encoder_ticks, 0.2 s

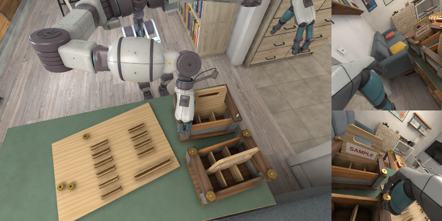R joints 140 24 -103 97 66 -91 105, 827 -20 911, 0 0 -100, 84 -54 0, 18, tips 19 39 153, 35 76 154, 8 79 155. L joints 83 72 -14 110 72 -93 24, 680 499 1045, 0 1 -100, -100 -1 0, 119, tips 21 14 152, 30 -130 154, 6 -130 154. Torso joints 282. Camera 1088 -155 1523, -49 11 -86, 34 94 -7
3640,2324,880,3151,2797,1010,3247,18,19,39,153,35,76,154,8,79,155,2988,2867,1894,3305,2863,990,2318,119,21,14,152,30,-130,154,6,-130,154,282

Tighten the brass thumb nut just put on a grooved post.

3641,2326,881,3152,2798,1009,3247,19,19,38,153,35,77,154,8,80,155,2988,2867,1894,3306,2863,990,2318,119,21,14,152,30,-130,154,6,-130,154,282
